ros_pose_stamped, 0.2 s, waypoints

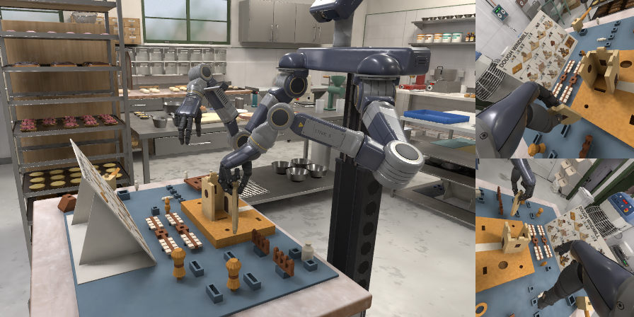R 521 -171 1162, 1 0 -100, 71 71 1, 96, tips 15 -12 123, 23 106 124, 6 106 125, -10 40 66, -21 39 60. L 526 166 1087, 0 1 -100, -84 55 0, 6, tips 15 -36 124, 24 -56 125, 6 -57 125, -10 -42 57, -22 -41 52. Base. Camera 954 981 1448, -45 -85 -28, -88 47 1
right_pose: {position: {x: 0.5212, y: -0.1712, z: 1.1621}, orientation: {x: 0.383, y: 0.924, z: 0.003, w: 0.004}}
right_gripper: {position: 0.0960}
right_thumb: {thumb_x: 0.0151, thumb_y: -0.0123, thumb_z: 0.1230}
right_index: {index_x: 0.0233, index_y: 0.1056, index_z: 0.1243}
right_middle: {middle_x: 0.0059, middle_y: 0.1062, middle_z: 0.1253}
right_ring: {ring_x: -0.0098, ring_y: 0.0404, ring_z: 0.0661}
right_little: {little_x: -0.0215, little_y: 0.0386, little_z: 0.0603}
left_pose: {position: {x: 0.5255, y: 0.1662, z: 1.0874}, orientation: {x: -0.475, y: 0.880, z: 0.002, w: 0.003}}
left_gripper: {position: 0.0059}
left_thumb: {thumb_x: 0.0150, thumb_y: -0.0359, thumb_z: 0.1239}
left_index: {index_x: 0.0235, index_y: -0.0563, index_z: 0.1251}
left_middle: {middle_x: 0.0064, middle_y: -0.0572, middle_z: 0.1250}
left_ring: {ring_x: -0.0100, ring_y: -0.0419, ring_z: 0.0566}
left_little: {little_x: -0.0218, little_y: -0.0413, little_z: 0.0515}
base: {forward: 0.0000, left: 0.0000, turn_left: 0.000}

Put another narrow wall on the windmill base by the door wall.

right_pose: {position: {x: 0.5211, y: -0.1711, z: 1.1622}, orientation: {x: 0.383, y: 0.924, z: 0.004, w: 0.003}}
right_thumb: {thumb_x: 0.0149, thumb_y: -0.0119, thumb_z: 0.1231}
right_index: {index_x: 0.0231, index_y: 0.1056, index_z: 0.1242}
right_ring: {ring_x: -0.0099, ring_y: 0.0406, ring_z: 0.0661}
right_little: {little_x: -0.0213, little_y: 0.0386, little_z: 0.0601}
left_pose: {position: {x: 0.5150, y: 0.1218, z: 1.0871}, orientation: {x: -0.404, y: 0.915, z: 0.002, w: 0.002}}
left_gripper: {position: 0.0000}
left_thumb: {thumb_x: 0.0161, thumb_y: -0.0445, thumb_z: 0.1213}
left_index: {index_x: 0.0225, index_y: -0.0515, index_z: 0.1233}
left_middle: {middle_x: 0.0061, middle_y: -0.0530, middle_z: 0.1231}
left_ring: {ring_x: -0.0100, ring_y: -0.0425, ring_z: 0.0560}
left_little: {little_x: -0.0214, little_y: -0.0414, little_z: 0.0514}
base: {forward: -0.0001, left: 0.0000, turn_left: 0.000}
